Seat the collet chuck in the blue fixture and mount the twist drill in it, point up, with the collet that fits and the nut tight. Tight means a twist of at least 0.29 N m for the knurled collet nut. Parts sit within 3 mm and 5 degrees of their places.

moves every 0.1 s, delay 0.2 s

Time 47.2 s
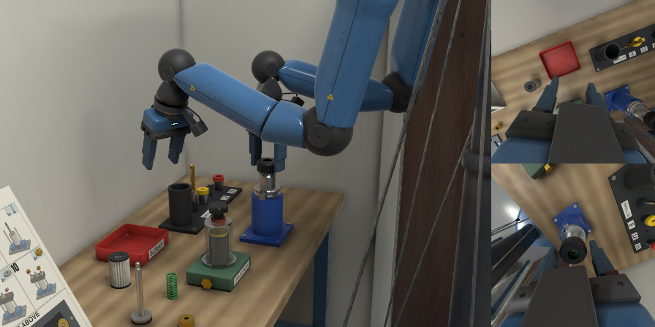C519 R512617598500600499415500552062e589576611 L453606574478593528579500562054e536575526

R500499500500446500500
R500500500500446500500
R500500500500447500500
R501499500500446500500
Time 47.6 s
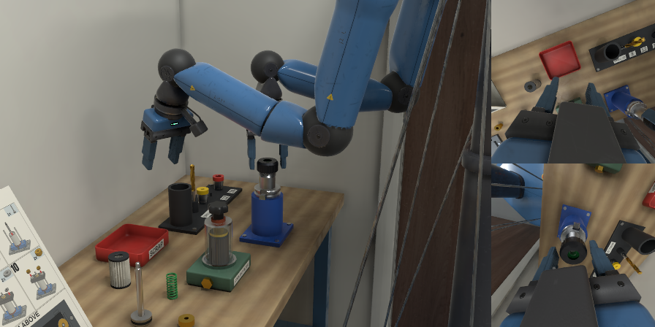C519 R512617598500600499404500472062e589576611 L453606573478593528579500562054e536575526

R501500500500446500500
R500500500500446500500
R500500500500450500500
R500500500500469500500
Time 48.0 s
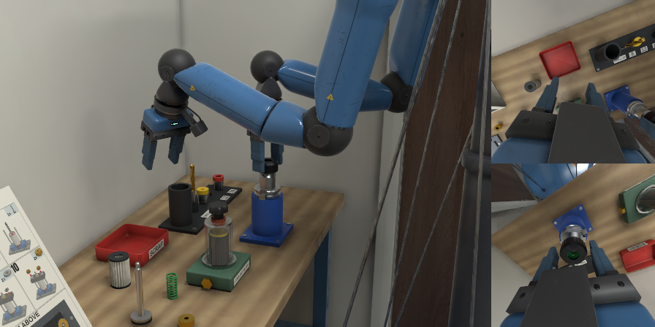C519 R512618598501600500455500411062e589576611 L453606573478593528579500562054e536575526

hold
hold
hold
R500499500500500500460
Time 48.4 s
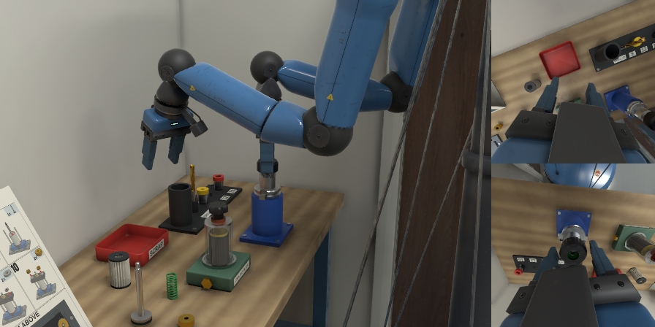C519 R512618598501600500491500400062e589576611 L453606573478593528579500562054e536575526

R500499500500500500460
R500500500500500500460
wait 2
R500499500500500500460
R500499500500500500490
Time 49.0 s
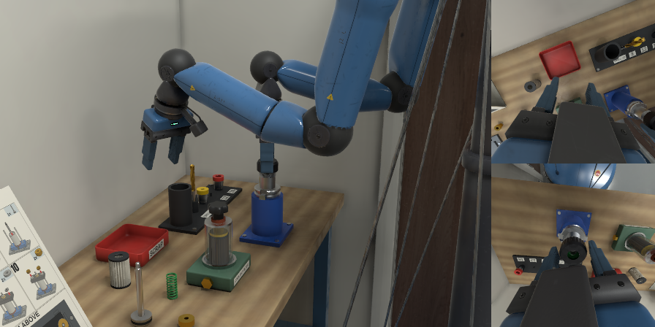C519 R512618598501600500492500400049e589576611 L453606574478593528579500562054e536575526

R500499500500500500490
R500499500500512500490
R500499500500534500500
R500499500500549500500
R500499500500554500500
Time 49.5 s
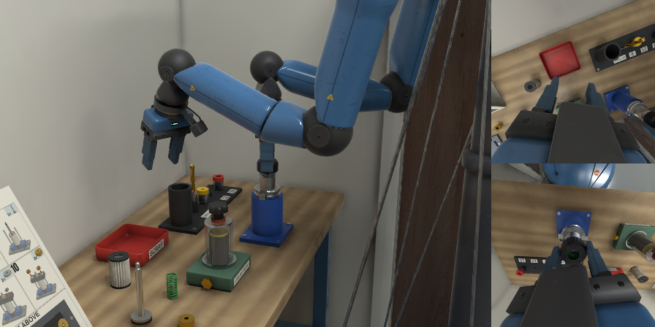C519 R512618598501600500477500403049e589576611 L453606573478593528579500562054e536575526

R500499500500554500500
R500499500500554500500
R500499500500554500500
R500499500500554500500
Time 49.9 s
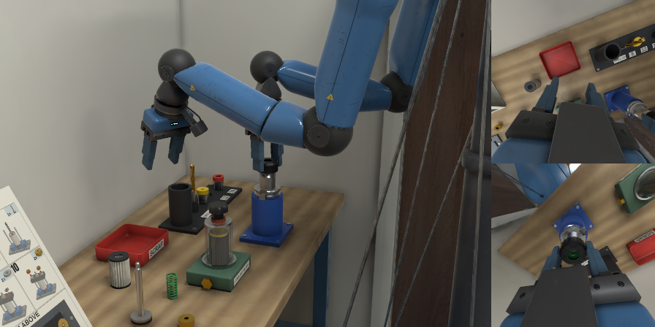C519 R512618598501600499414500450049e589576611 L453606573478593528579500562054e536575526

R500499500500554500500
R500499500500554500500
R500499500500554500500
R500499500500554500500
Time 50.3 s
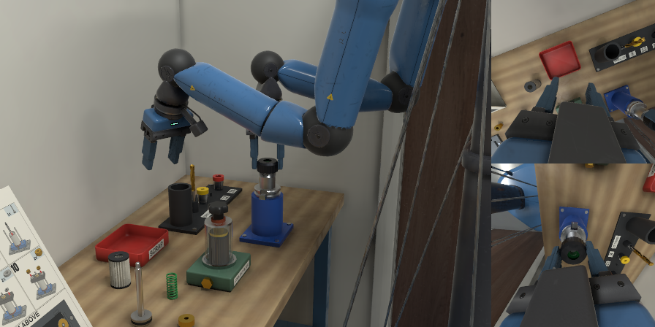C519 R512618598500600499405500530049e589576611 L453606574478593528579500562054e536575526

R500499500500554500500
R500499500500554500500
R500499500500554500500
R500499500500554500500
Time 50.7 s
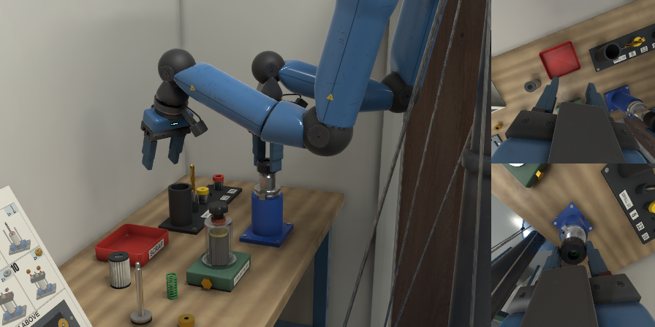C519 R512618598499600499457500590049e590576611 L453606573478593528579500562054e536575526

R500499500500554500500
R500499500500554500500
R500499500500554500500
R500499500500554500500
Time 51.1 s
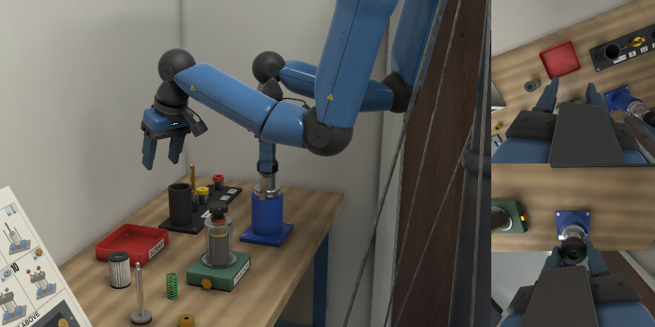C519 R512618598499600500538500593049e590576611 L453606574478593528579500562054e536575526

R500499500500554500500
R500499500500554500500
R500499500500554500500
R500499500499555500500
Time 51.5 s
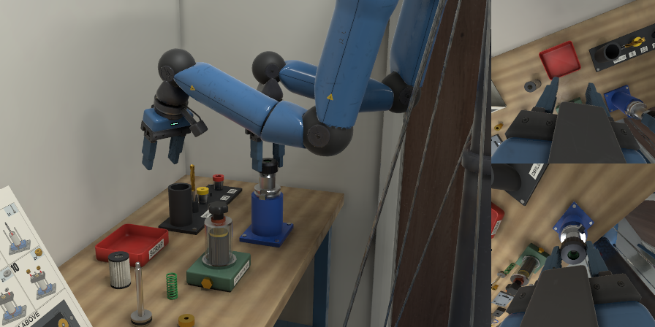C519 R512618598499600501594500535049e590576611 L453606574478593528579500562054e536575526

R500499500499554500500
R500499500500554500500
R501499500500554500500
R501499500500554500500
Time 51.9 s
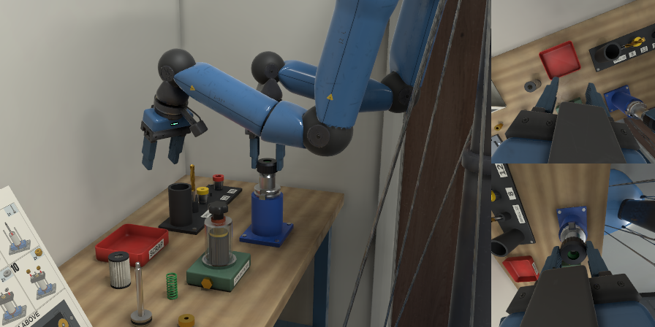C519 R512618598500600501589500455049e589576611 L453606573478593528579500562054e536575526

R501499500500542500500
R501499500500520500500
hold
hold
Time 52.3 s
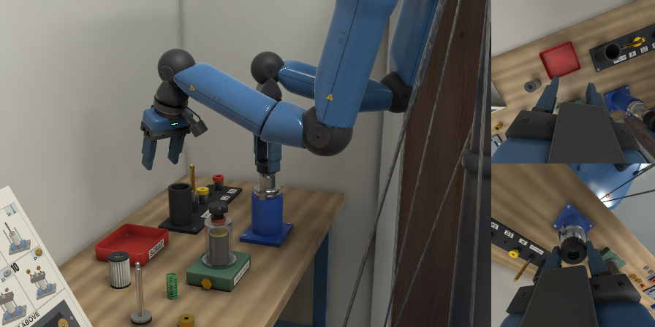C519 R512618598500600501541500409049e589576611 L453606574478593528579500562054e536575526

R501499500500500500513
hold
hold
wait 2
R500500500
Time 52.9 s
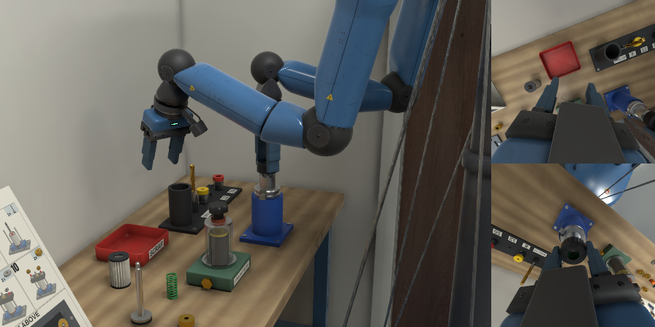C519 R512618598500600501539500408061e589576611 L453606574478593528579500562054e536575526

R500500500500496500500
R499500500500477500500
R500500500500457500500
R500500500500448500500
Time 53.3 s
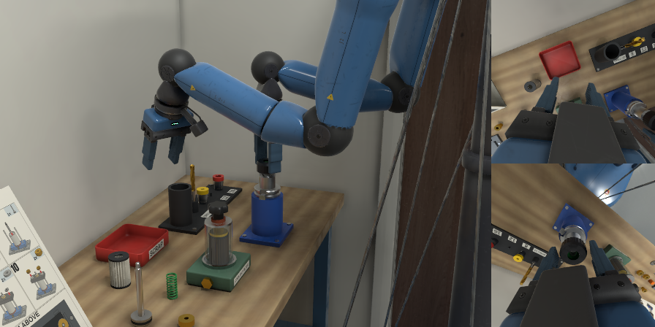C519 R512618598500600501546500411062e589576611 L453606574478593528579500562054e536575526

R500500500500446500500
R500499500500446500500
R500499500500446500500
R500500500500446500500
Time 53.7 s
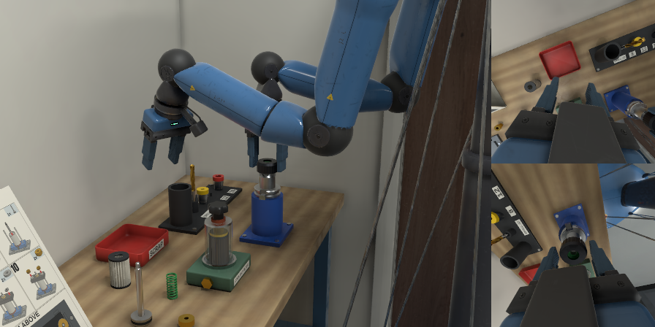C519 R512618598500600501595500470062e589576611 L453606573478593528579500562054e536575526

R500500500500446500500
R500500500500446500500
R500500500500446500500
R500500500500446500500
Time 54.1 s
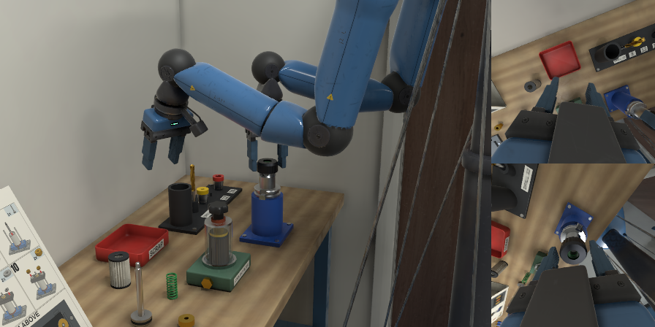C519 R512618598499600500587500550062e590576611 L453606573478593528579500562054e536575526

R500499500500446500500
R501499500500446500500
R501500499500446500500
R500500499500446500500
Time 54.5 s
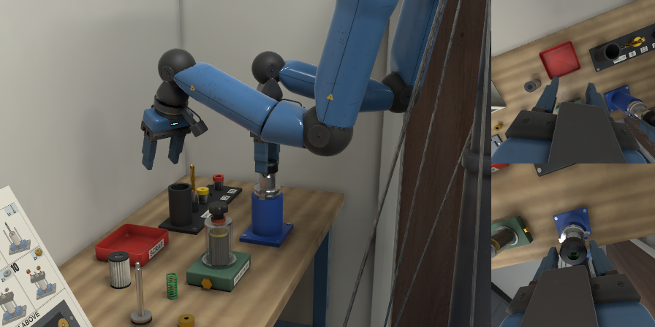C519 R512618598499600500522501598062e590576611 L453606573478593528579500562054e536575526

R500500500500446500500
R500500500500447500500
R500500500500446500500
R500499500500446501500
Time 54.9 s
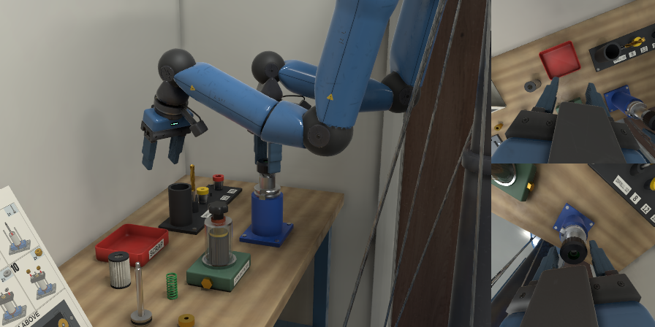C519 R512618598500600499443501582062e590576611 L453606573478593528579500562054e536575526

R500499500500446501500
R501500500500446500500
R501500500501446500500
R500500500501446500500
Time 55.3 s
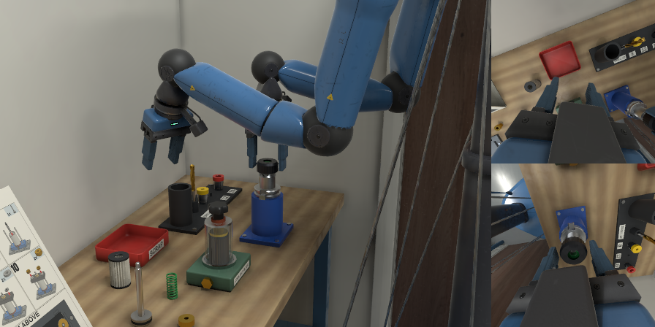C519 R512618598500600499401500513062e589576611 L453606574478593528579500562054e536575526

R500500500500446500500
R500499500500446500500
R500499500500446500500
R500500500500446500500
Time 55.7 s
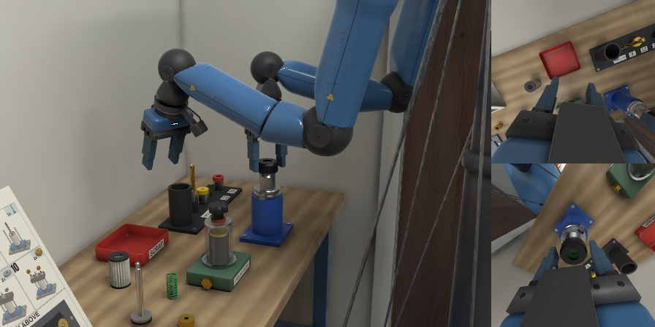C519 R512618598501600500423500436062e589576611 L453606573478593528579500562054e536575526

R500500500500450500500
R501500500500470500500
R500500500500490500500
R500500500
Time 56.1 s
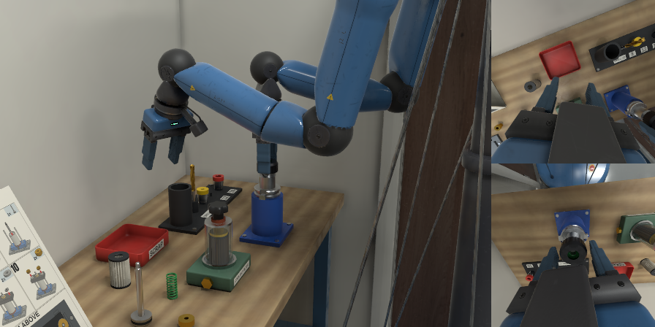C519 R512618598501600500488500401062e589576611 L453606574478593528579500562054e536575526

hold
R501499500500500500460
R500499500500500500460
R500500500500500500460
hold
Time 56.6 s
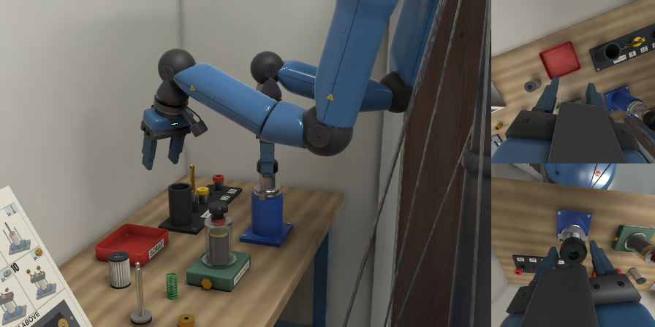C519 R512618598501600500492501400062e589576610 L453606574478593528579500562054e536575526

R500500500500500500460
R500500500500500500490
R500500500500504500490
R500500500500523500490
